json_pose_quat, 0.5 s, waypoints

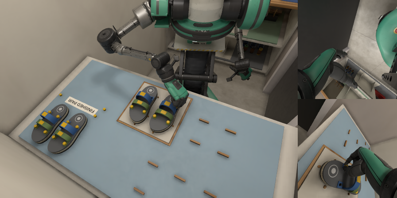R 477 -86 902, 25 -13 -96, 45 89 0, 0, tips 15 39 123, 17 53 124, 6 45 63, -11 43 56, -22 42 51. L 11 275 652, -77 -19 -61, -25 -78 57, 96, tips 15 12 123, 21 -106 124, 4 -106 125, -13 -107 122, -28 -104 102. Base. Camera 925 -57 1596, -55 -19 -81, -18 98 -10
{"right": {"position": [0.477, -0.086, 0.902], "rotation": [0.136, 0.229, 0.963, -0.033], "gripper": 0.000, "thumb": [0.015, 0.039, 0.123], "index": [0.017, 0.053, 0.124], "middle": [0.006, 0.045, 0.063], "ring": [-0.011, 0.043, 0.056], "little": [-0.022, 0.042, 0.051]}, "left": {"position": [0.011, 0.275, 0.652], "rotation": [0.220, 0.864, -0.245, -0.382], "gripper": 0.096, "thumb": [0.015, 0.012, 0.123], "index": [0.021, -0.106, 0.124], "middle": [0.004, -0.106, 0.125], "ring": [-0.013, -0.107, 0.122], "little": [-0.028, -0.104, 0.102]}, "base": [0.000, 0.000, 0.000]}

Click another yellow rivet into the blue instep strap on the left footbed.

{"right": {"position": [0.479, -0.087, 0.903], "rotation": [0.136, 0.229, 0.963, -0.034], "gripper": 0.007, "thumb": [0.015, 0.029, 0.124], "index": [0.016, 0.063, 0.124], "middle": [0.006, 0.044, 0.067], "ring": [-0.011, 0.042, 0.057], "little": [-0.022, 0.041, 0.053]}, "left": {"position": [0.012, 0.275, 0.653]}}
